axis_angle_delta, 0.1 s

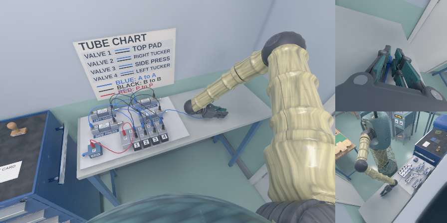R 657 -557 30, -12 -91 -40, -99 13 0, 14. Base. Head -18 47. Camera 125 -25 764, 65 -21 -73, -31 -95 0

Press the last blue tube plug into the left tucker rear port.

position: 0.0 0.2 1.6; rotation: 1.00 0.02 0.00 1.6; gripper: 0.0
base: 0.0 0.0 0.0
